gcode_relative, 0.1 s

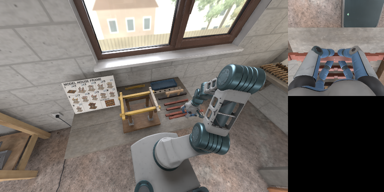R 299 -312 80, 0 0 -100, 72 70 0, 26, tips 0 -20 157, 20 0 157, 0 25 156, -25 0 157. Base. Head -14 52. Camera 13 144 822, 60 -15 -78, -25 -97 0

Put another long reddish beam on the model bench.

G91 G1 X-0.4 Y-0.1 Z-10.1 A0.0 B0.0 C0.0 S10.6
